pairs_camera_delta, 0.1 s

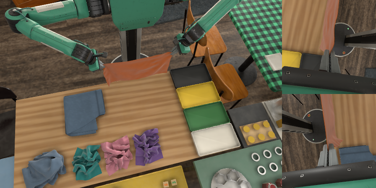R -223 -163 1108, 29 15 94, 23 95 -22, 2. L 191 -251 1163, -43 31 85, -24 -94 23, 2. Base. Camera 1293, 3 -41 -91

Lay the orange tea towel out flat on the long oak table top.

R: position x=-1 y=+9 z=+19 grip=+1 | L: position x=+0 y=+9 z=+19 grip=+1 | base forward=+0 left=+0 turn_left=+0.0
